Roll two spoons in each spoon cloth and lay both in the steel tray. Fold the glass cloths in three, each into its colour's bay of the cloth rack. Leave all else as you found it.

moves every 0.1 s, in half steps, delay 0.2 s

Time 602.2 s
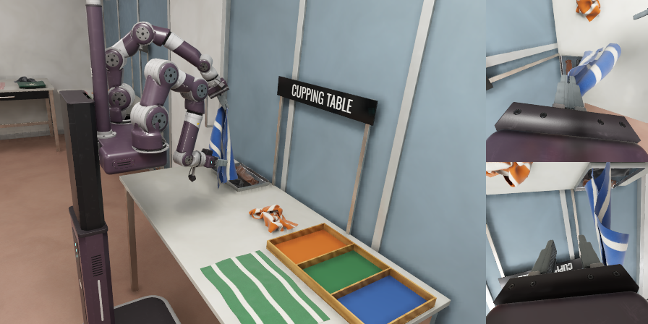C521 R482651636563531571425502566044e453566604 L483599674543587526415548478003e396521650

hold
hold
hold
hold
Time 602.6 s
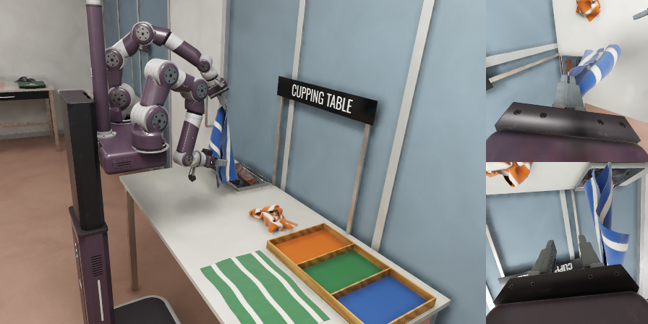C521 R482651636563531571425502566044e453566604 L483599674543587526415548478003e396521650

hold
hold
hold
hold
hold
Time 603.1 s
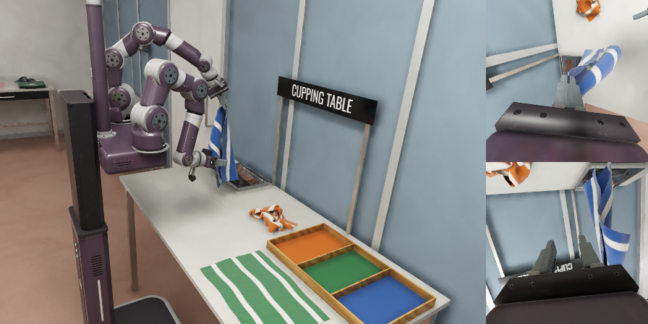C521 R482651636563531571425502566044e453566604 L483599674543587526415548478003e396521650

hold
hold
hold
hold
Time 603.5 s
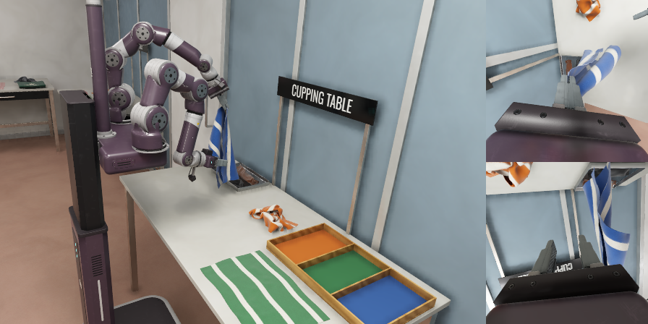C521 R482651636563531571425502566044e453566604 L483599674543587526415548478003e396521650

hold
hold
hold
hold
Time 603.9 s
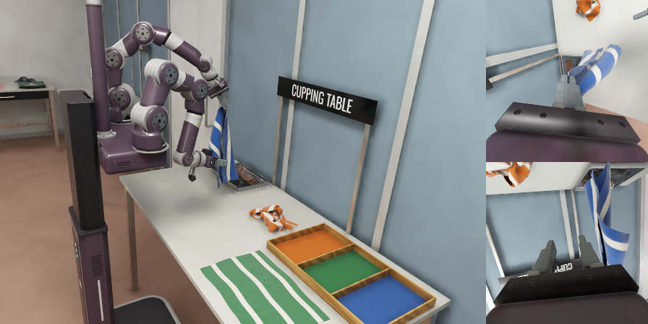C521 R482651636563531571425502566044e453566604 L483599674543587526415548478003e396521650

hold
hold
hold
hold
hold
